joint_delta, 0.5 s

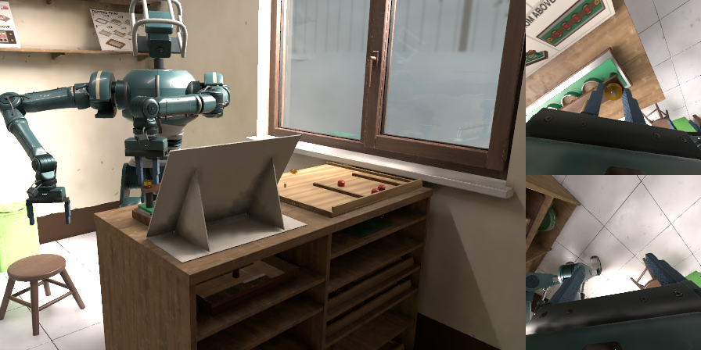R joints 47 82 -91 117 -118 55 -136, 281 -380 683, 0 0 -100, 0 -100 0, 110. L joints 90 -4 -88 39 -92 92 31, 591 2 909, -1 1 -100, -20 -98 -1, 33. Torso joints 337. Base. Camera 1866 144 1244, -96 14 -25, 15 99 2

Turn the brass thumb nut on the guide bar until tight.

L500500500500500500500493
